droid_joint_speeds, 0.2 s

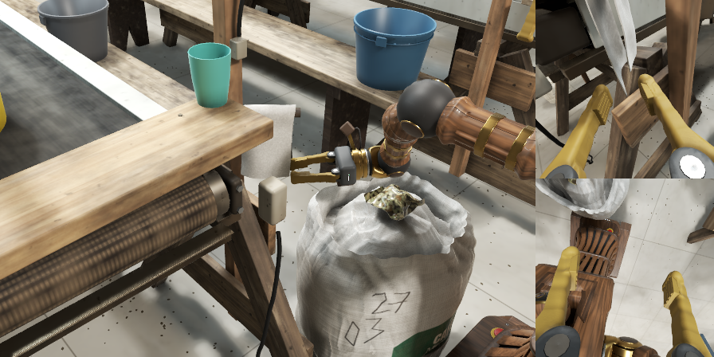R joints 132 36 86 101 127 103 -111, 375 -144 958, 0 0 -100, 0 -100 0, 100. L joints 100 9 32 83 42 95 144, 619 292 681, 63 77 -10, 77 -64 0, 34. Torso joints 136. Camera -31 983 1344, 59 -55 -59, -68 -74 1

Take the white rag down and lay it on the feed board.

[0.00, 0.00, 0.00, 0.00, 0.00, 0.00, 0.00, 0.00, -0.08, 0.11, -0.08, -0.36, -0.12, -0.35, -0.14, 0.66, 0.000]
